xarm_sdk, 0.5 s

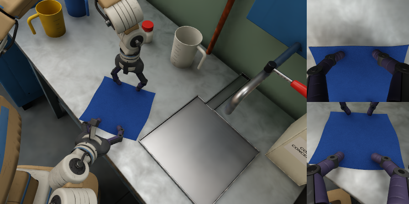R 320 228 821, 21 81 -54, 97 -26 -1, 51, tips 0 -34 146, 0 34 147. L 364 395 817, 0 0 -100, 97 -24 0, 52, tips 0 36 146, 0 -33 147. Camera 402 -98 1490, 7 54 -84, 99 5 12
right.set_servo_cartesian([319.8, 228.1, 821.4, -179.4, -57.0, 74.5])
right.set_gripper_position(347)
right.move_thumb(0.0, -34.5, 145.9)
right.move_index(0.0, 33.6, 146.6)
left.set_servo_cartesian([364.0, 395.0, 816.8, -179.8, -0.1, 76.0])
left.set_gripper_position(352)
left.move_thumb(0.0, 35.7, 146.5)
left.move_index(0.0, -33.2, 146.9)

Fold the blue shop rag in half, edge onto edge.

right.set_servo_cartesian([319.9, 229.7, 808.4, -179.5, -57.0, 74.3])
right.set_gripper_position(348)
right.move_index(0.0, 33.9, 146.6)
left.set_servo_cartesian([363.3, 394.4, 813.1, -179.9, 0.0, 76.0])
left.set_gripper_position(367)
left.move_thumb(0.0, 34.8, 146.6)
left.move_index(0.0, -35.8, 147.7)
